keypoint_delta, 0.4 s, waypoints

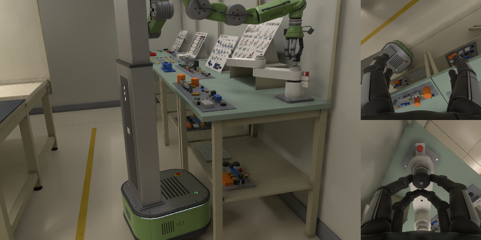R 546 205 1584, 0 100 -1, -68 0 -73, 28, tips 19 -20 146, 18 23 146, -18 4 145, -18 -6 146. L -335 206 2146, 0 100 0, 33 0 94, 126, tips 18 74 147, 18 -74 147, -18 -74 147, -18 74 147. Base. Camera 1196, -1 30 95, 100 4 0

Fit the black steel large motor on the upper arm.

R500508502490499489510499510t500519492i500474489m500475484r500525485 L500500500 B500500500
